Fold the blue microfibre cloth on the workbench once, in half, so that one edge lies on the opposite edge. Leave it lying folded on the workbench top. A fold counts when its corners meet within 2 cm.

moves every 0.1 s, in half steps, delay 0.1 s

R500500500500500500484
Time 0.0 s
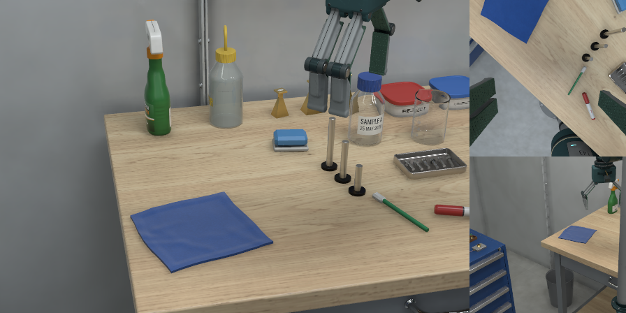C528 R544619522500600500554500584164e670456489

R485502505500504500500
R460506513500510500460
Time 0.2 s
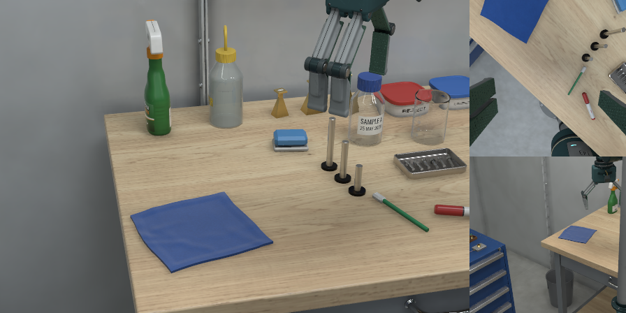C528 R543619522500600500555500584164e669456490

R433518523500516500460
R417530530500520500460
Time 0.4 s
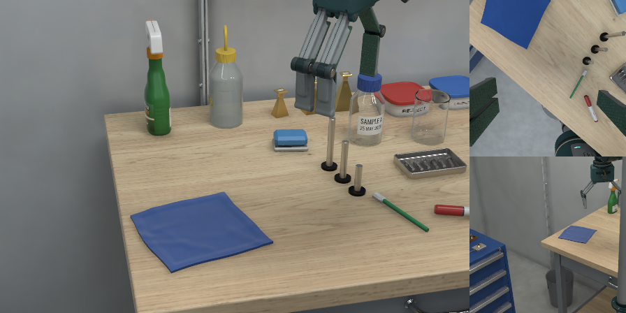C528 R538620524500600500558500581152e666456491

R413544531500524500460
R417554530500524500460
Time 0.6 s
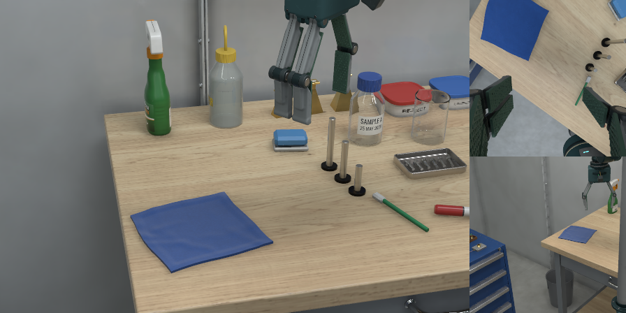C528 R526626528501600500567500574104e649460495

R424564527501524502462
R432576523502524504460
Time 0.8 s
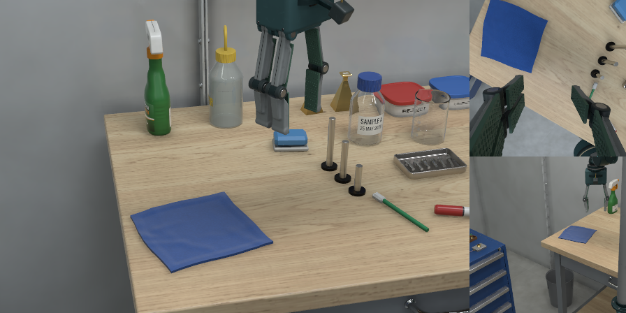C528 R518633531501600499574499568066e637464499

R443582520502524504474
R452588519501524502500
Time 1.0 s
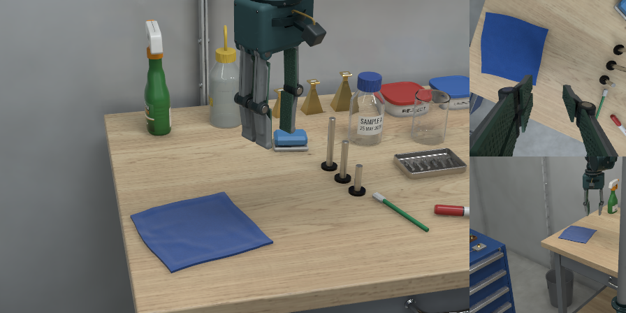C528 R511642534501600500580500561040e626468502

R463586514501522502500
R474580509501520502500
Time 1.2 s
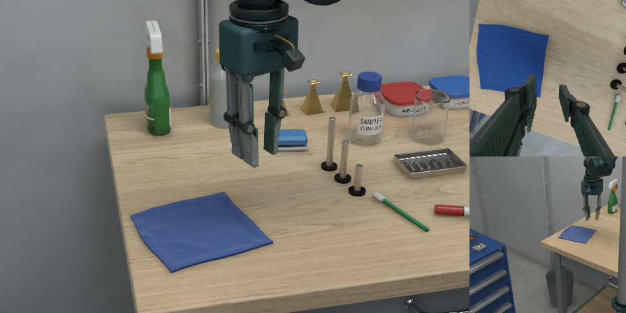C528 R507650535501600500584499555040e621471504

R485564505501516502500
R488550503501512502500
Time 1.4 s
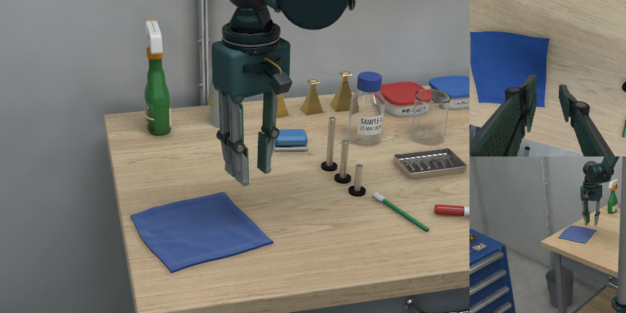C528 R505660536500600500588500548040e610477507

R495530502
R498512501500502500500
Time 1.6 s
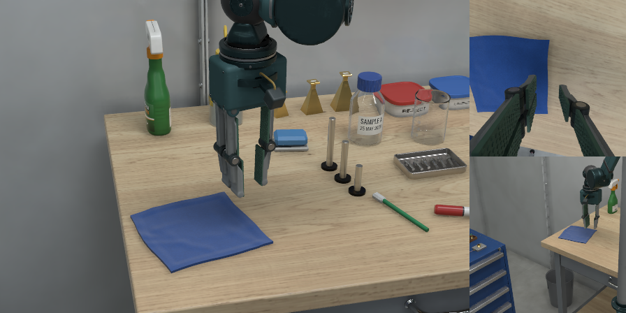C528 R504664536500600500589500545040e608479507

hold
hold
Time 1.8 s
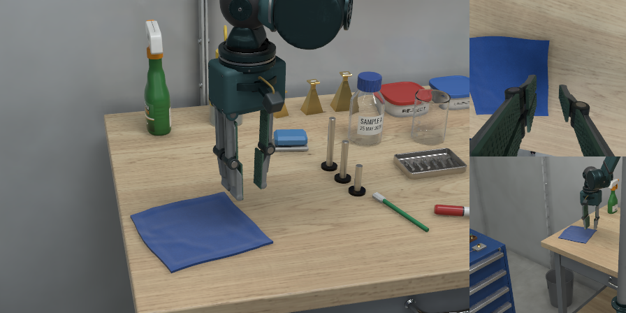C528 R504664536500600500589500545040e607480507

R500504500
R500528500
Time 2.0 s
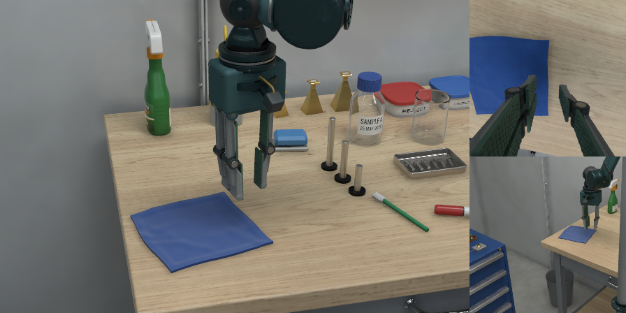C528 R504664536500600500589500545040e607479507

R500552500
R498554501
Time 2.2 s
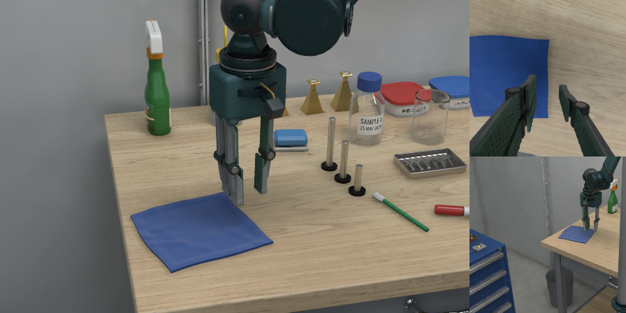C528 R504671536500600500589500545040e603482509

R500544500
R500534500
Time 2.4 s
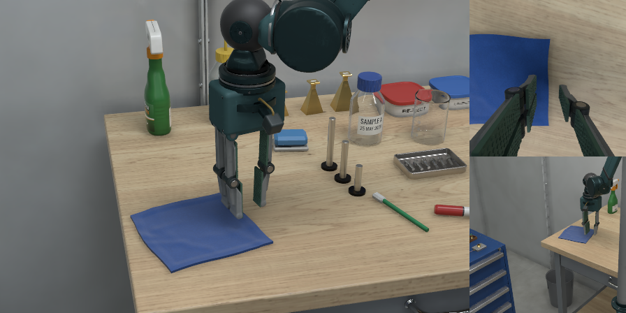C528 R504674536500600500589500545040e601484509

R500528500
R502514499
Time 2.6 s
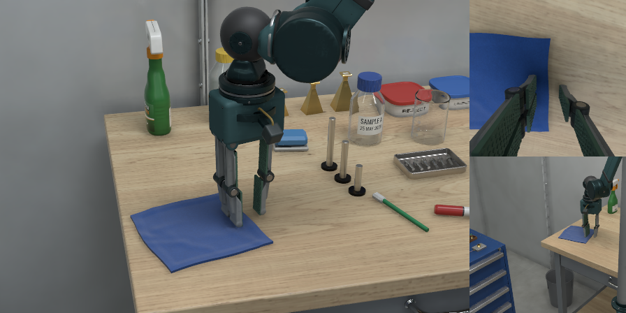C528 R504678536500600500589500545040e598486510

hold
R500508500500500500460
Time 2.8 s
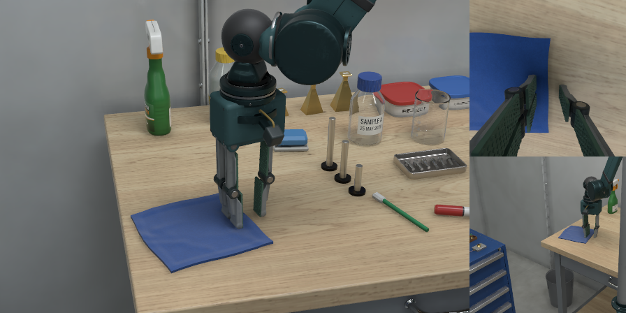C528 R504678536499600500589501545040e598486510

hold
R500508500501500497500
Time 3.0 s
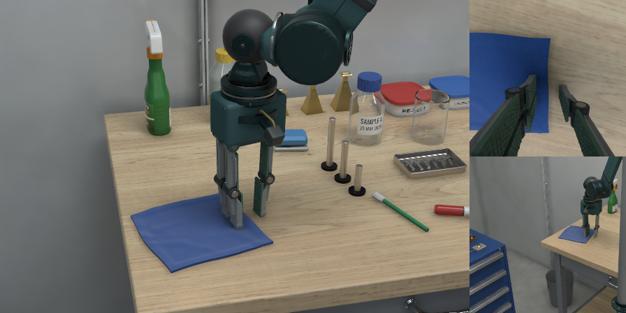C528 R504678536499600500589501545040e598486510

hold
hold
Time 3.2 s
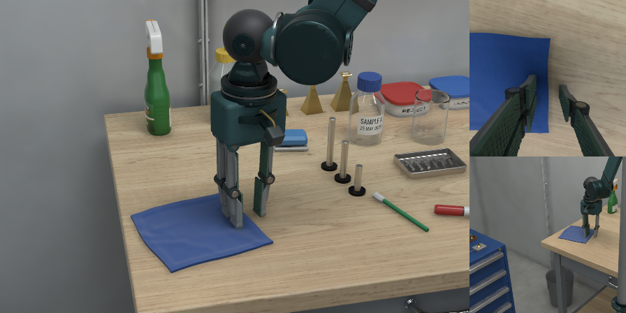C528 R504678536499600500589501545034e598487510

hold
hold
